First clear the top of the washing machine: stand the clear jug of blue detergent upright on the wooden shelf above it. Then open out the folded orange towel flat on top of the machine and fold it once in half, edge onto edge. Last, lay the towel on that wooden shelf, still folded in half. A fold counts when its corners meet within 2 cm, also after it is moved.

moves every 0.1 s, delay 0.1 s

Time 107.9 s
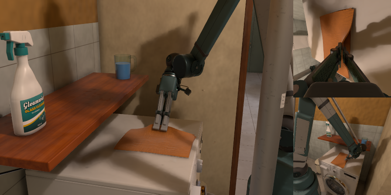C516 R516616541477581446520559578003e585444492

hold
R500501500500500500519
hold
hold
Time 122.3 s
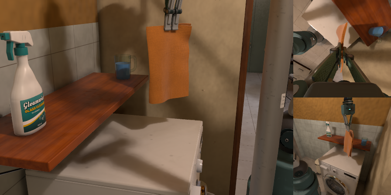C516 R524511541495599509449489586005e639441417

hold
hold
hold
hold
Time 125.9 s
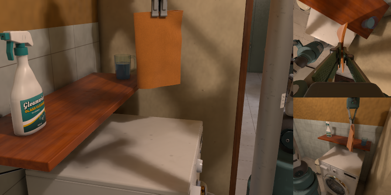C516 R511498548500600505483495598006e628437430

R449497519499511501500
R448500518499511501500
R449501517499510502500
R449501517499510502500
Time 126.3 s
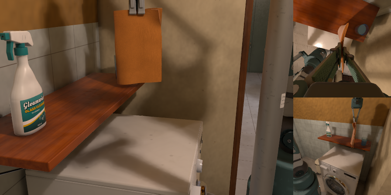C516 R489497556502600503500497600006e611435446

R449501517499511502500
R449502516499511502500
R449503513500511502500
R450507507500511502500
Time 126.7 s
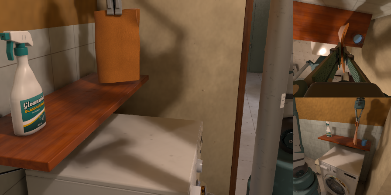C516 R467497564502600500516499599006e593436461

R458514489502507501500
R469521472505503501500
R479525460506501501500
R486529457505500500500
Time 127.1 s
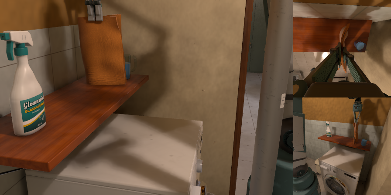C516 R450505557503600505525494597006e583438466

R490532457504500500500
R491534460504500500500
R491536462504500499500
R491537463503500499500
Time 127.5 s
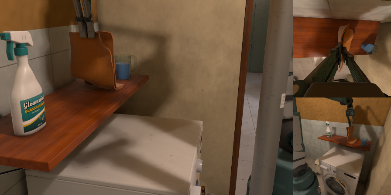C516 R445519539503599514525486596006e588437459

R491537463503500499500
R492537463503500499500
R491537463503500498500
R491537464503500498500
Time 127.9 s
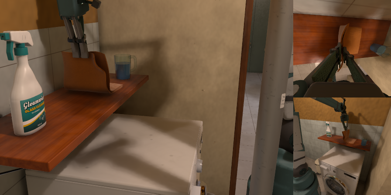C516 R441536522505598521525478594006e588437455

R490537463503500499500
R491537463503500499500
R492533465502500499500
R492527468502500499500
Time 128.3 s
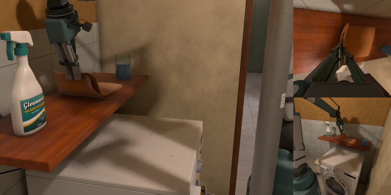C516 R436553506507596528524471593006e584437453

R492522471502500499500
R493519473502500499500
R494515476501500499500
R495511480501500499500
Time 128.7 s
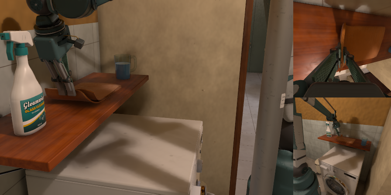C516 R433563493508594532524467591006e578438451

R497506489
R499502496
hold
hold
